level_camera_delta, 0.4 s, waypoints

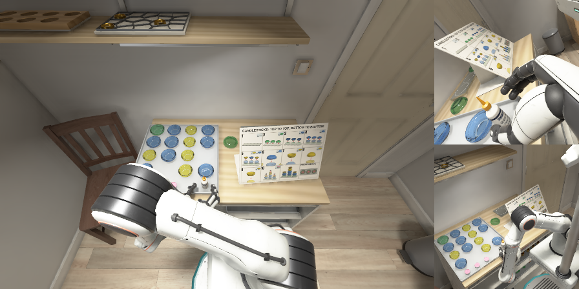R -64 760 362, 16 36 92, 98 0 -18, 65, tips 21 23 177, 33 109 178, 9 110 178, -14 57 93, -31 56 84. Base. Head 0 50. Camera 828, 0 77 64, 100 0 0

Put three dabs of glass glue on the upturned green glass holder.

R506517531500500500499t500499500i500500500m500499500r500500500l500500500 B500500500
